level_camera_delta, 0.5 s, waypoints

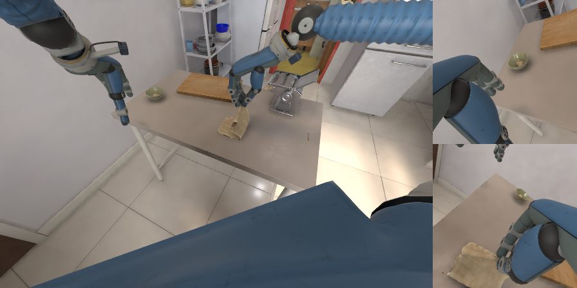R 110 384 584, -1 100 1, -90 -1 43, 0, tips 28 67 196, 38 91 199, 7 87 197, -22 87 193. L -347 355 520, 0 100 0, 32 0 -95, 154, tips 26 17 196, 37 -167 198, 7 -168 200, -22 -169 194. Camera 522, 0 75 67, 100 0 0

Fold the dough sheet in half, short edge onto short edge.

R470498515502500504500t501518493i499486495m500498499r500500500 L500500500500500500500
